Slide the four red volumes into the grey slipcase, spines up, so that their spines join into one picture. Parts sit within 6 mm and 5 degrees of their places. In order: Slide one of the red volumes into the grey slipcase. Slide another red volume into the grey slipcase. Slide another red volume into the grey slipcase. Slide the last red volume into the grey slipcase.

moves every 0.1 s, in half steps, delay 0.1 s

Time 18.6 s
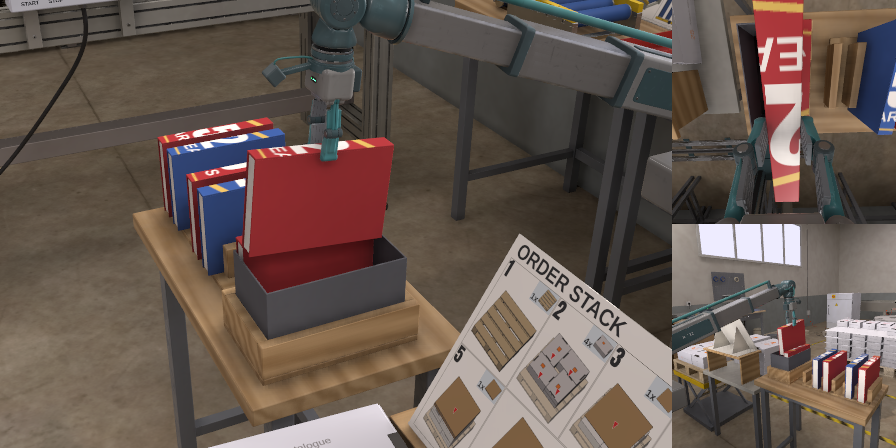C530 R494653571492600496456500590034e522603580

R481562492507500487500
R481578492507500487500
R485596493
R493608496
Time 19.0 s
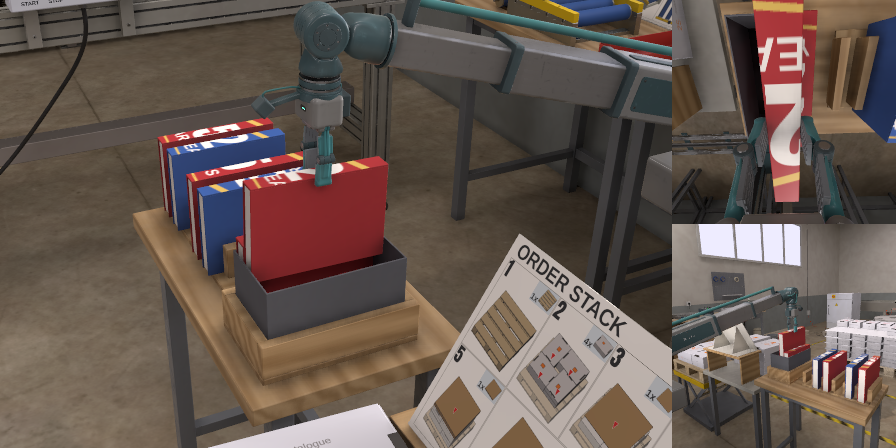C530 R492663570498600499456500590034e517610578

R498612500
R500598500
R500586500502500500509
R500558500
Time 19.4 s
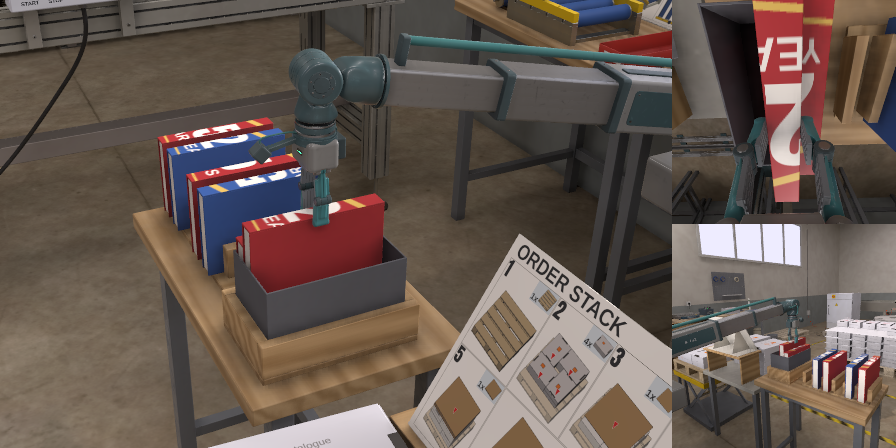C530 R491680570499600500456500590034e516626577

R502536500
R502514500
R502506500
hold
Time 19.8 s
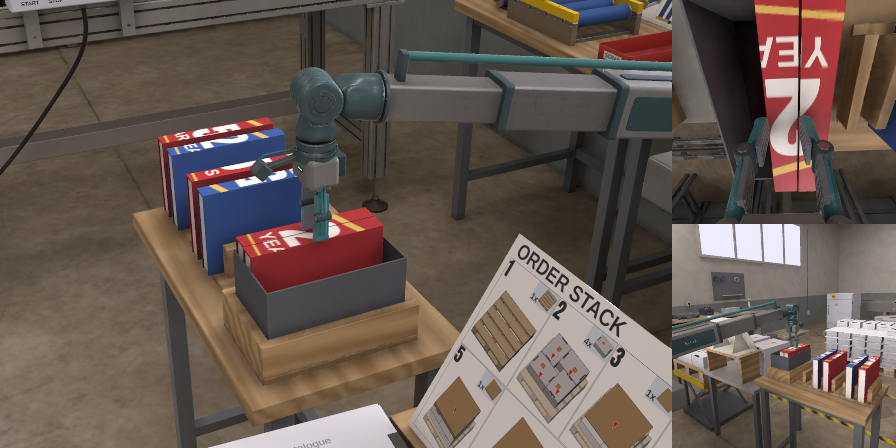C530 R491686570499600500456499590033e516632576

hold
hold
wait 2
R500482502500500500515
R496462507
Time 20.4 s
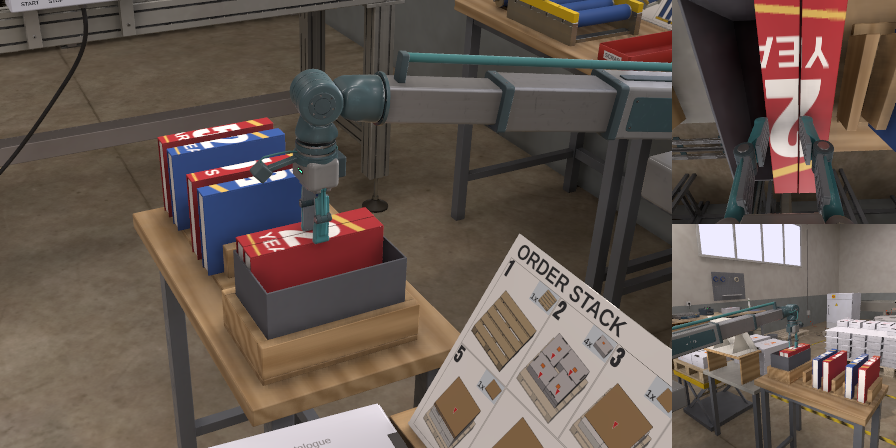C530 R491686570499600500456499590033e516633576

R485446529
R473444557
R458458589
R447476611
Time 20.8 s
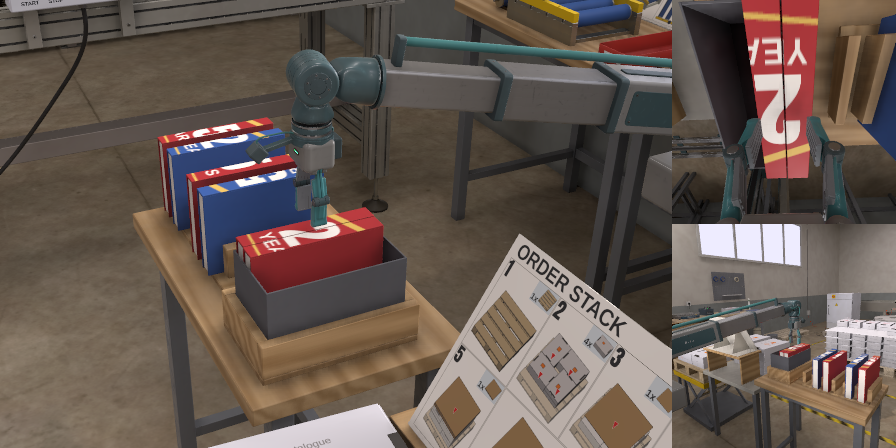C530 R489679575499600500456499590048e514627579

R439490626
R436496631
R435500635500500498500
R435500635
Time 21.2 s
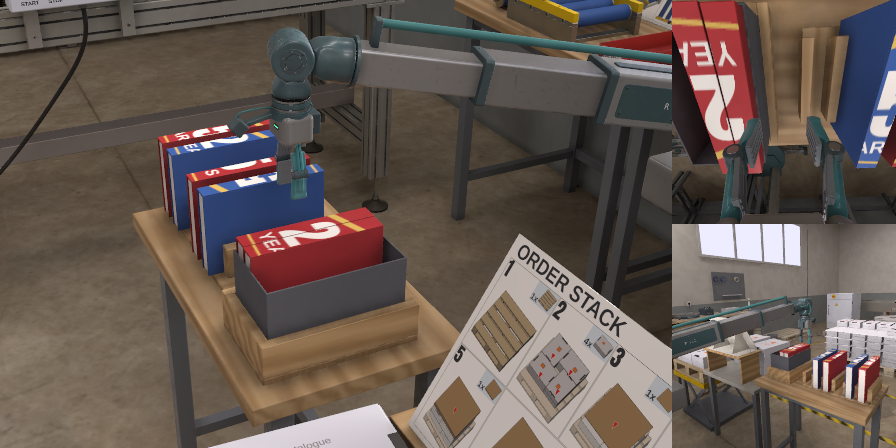C530 R480677593499600500456499590048e506624595

R435502637
R435500635
R435500635
R435500635
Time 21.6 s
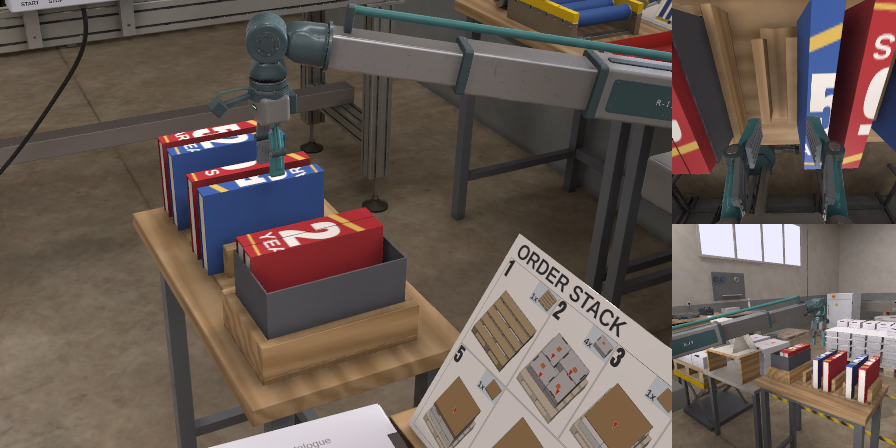C530 R470677614500600500456500590048e496624613

R437502636
R437502638
R437502638
R435500635
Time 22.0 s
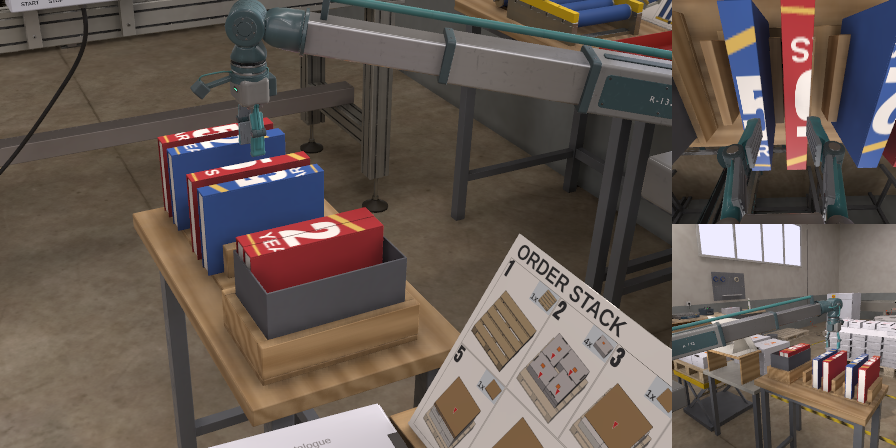C530 R460677635500600500456500590048e486624632

R435500635
R435500635500500500500
R435500635
R436502633
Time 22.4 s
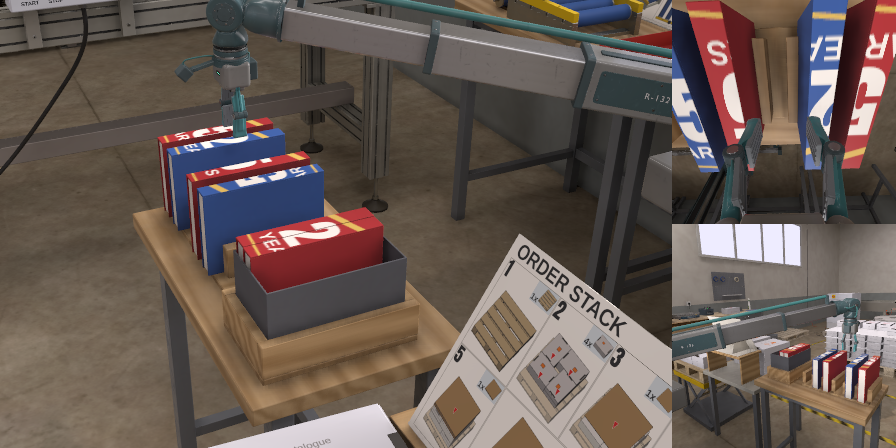C530 R449677656500600500456500590048e475624650

R442508624
R449518608
R465530576
R480538545
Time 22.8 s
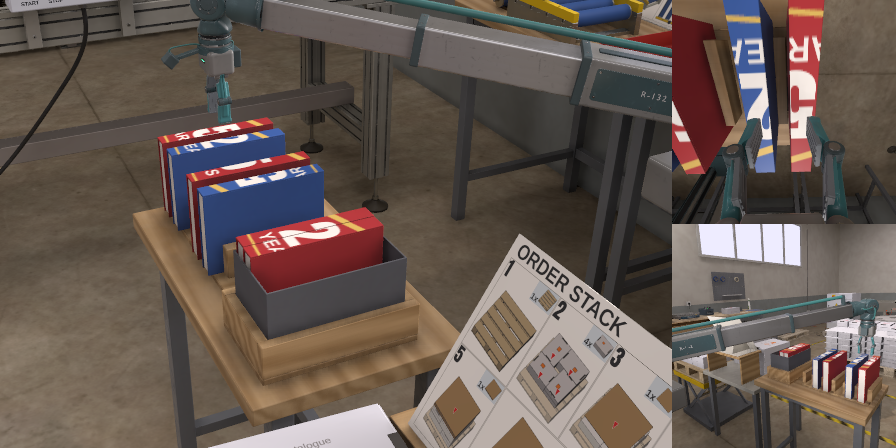C530 R440679674500600500456500590048e466625668

R491532521
hold
hold
hold
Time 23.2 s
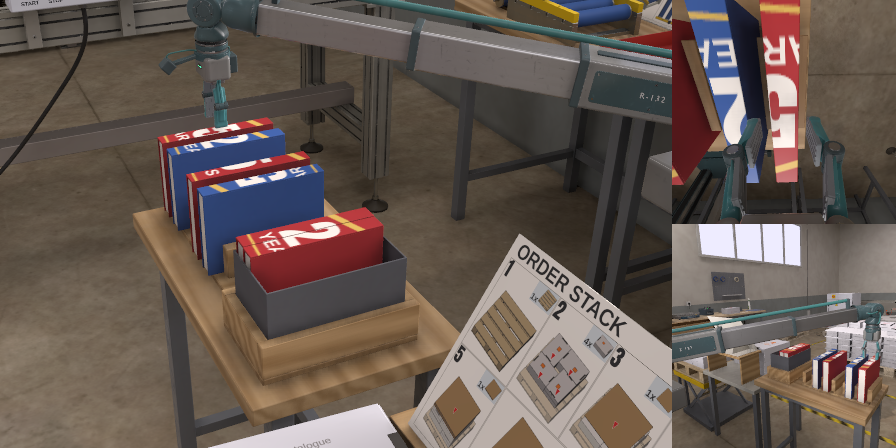C530 R439683678500600500456500590048e463629673

hold
R498514500
R498528500
R500540500
R500540500
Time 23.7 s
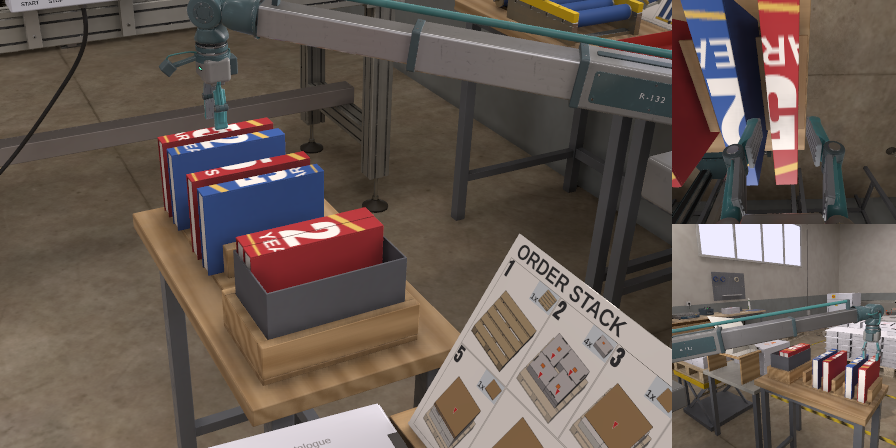C530 R439685678500600500456500590048e463631673

R500530500
hold
hold
R500502500500500500460
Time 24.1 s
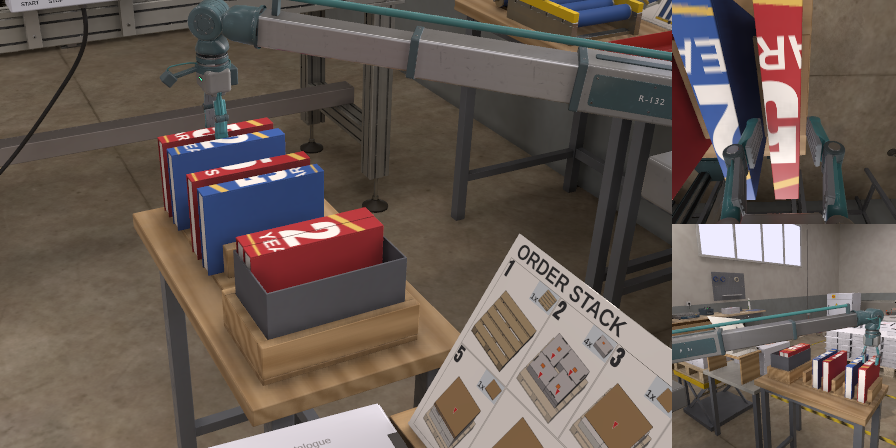C530 R439690678500600500456500590048e463635673

R500502500500500500460
R500502500500500500460
hold
R500500500500500500460
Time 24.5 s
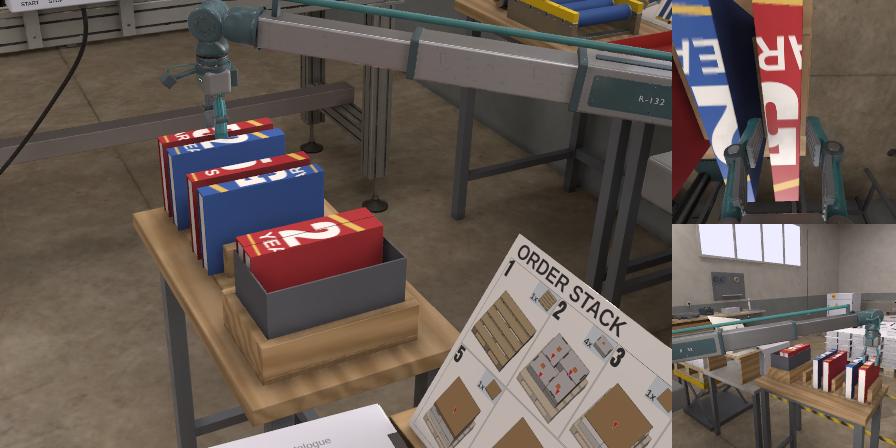C530 R438691678500600500456500590043e463636673

R500500500500500500466
hold
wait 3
R500480500
R500456500
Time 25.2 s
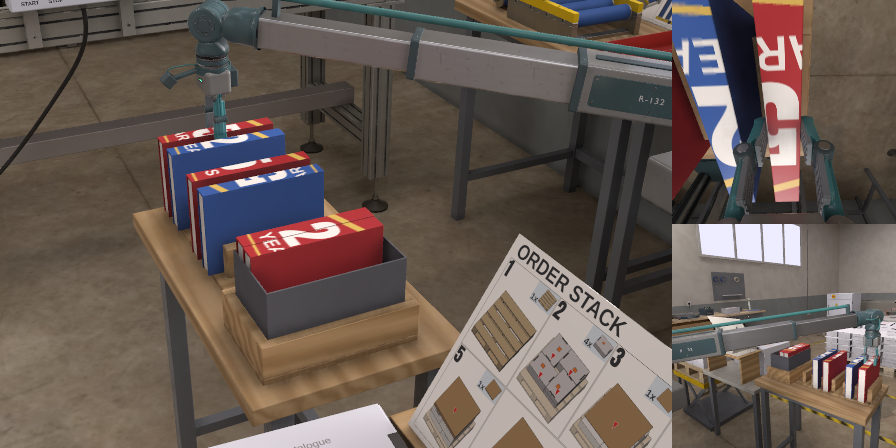C530 R439691678500600500456500590034e463636673

R500420500
R502384498
R502356498
R502344500
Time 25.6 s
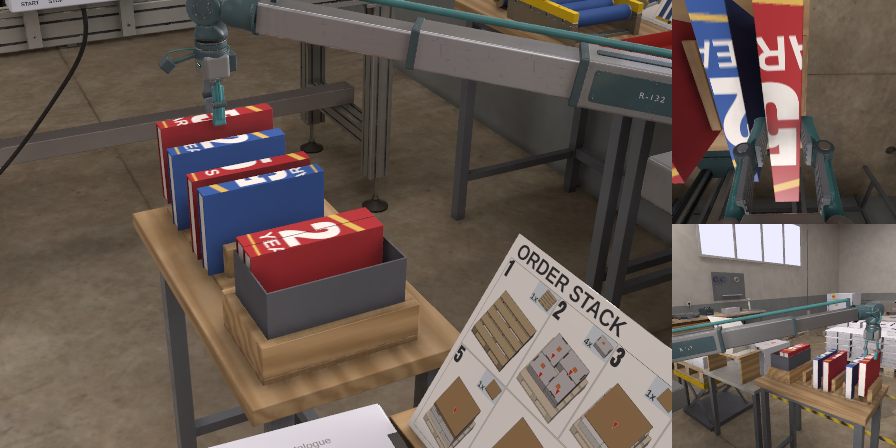C530 R438680678500600500456500590034e463629673

R500338500
R502338498
R507342487
R516350473
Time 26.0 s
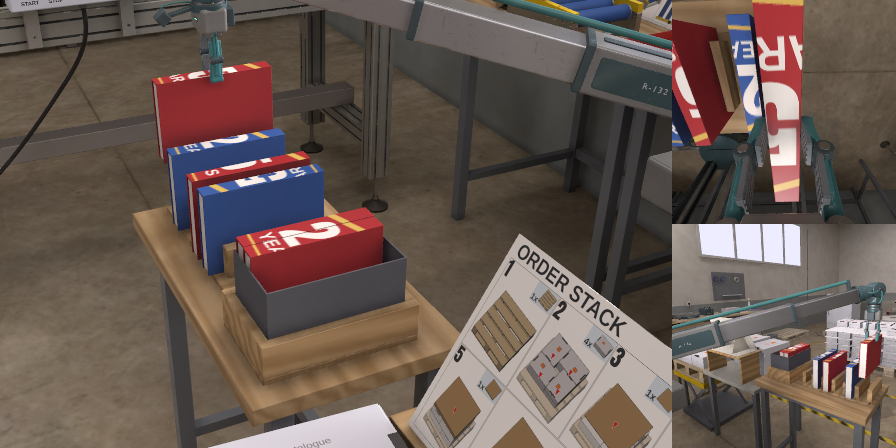C530 R438657678500600500456500590034e462608673

R531374441500500502500
R549404410
R561440384499500504500
R569468372
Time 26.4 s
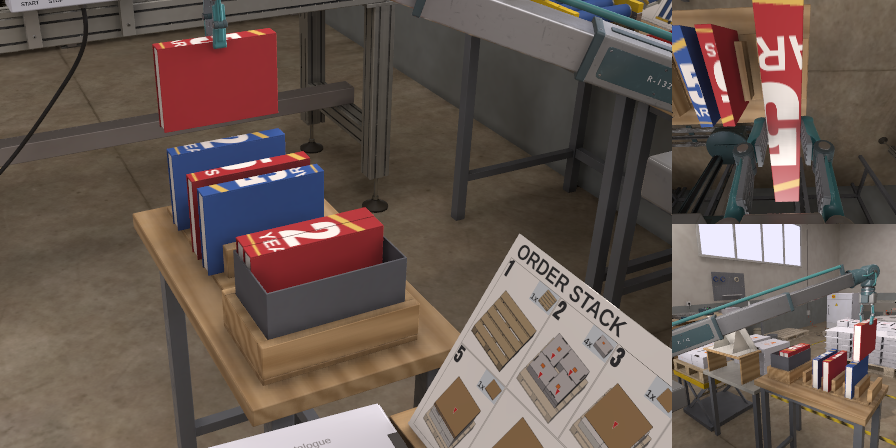C530 R443639669499600500456500590034e466590667

R571484366497500503500
R573492367497500503500
R571494364497500503500
R571494364
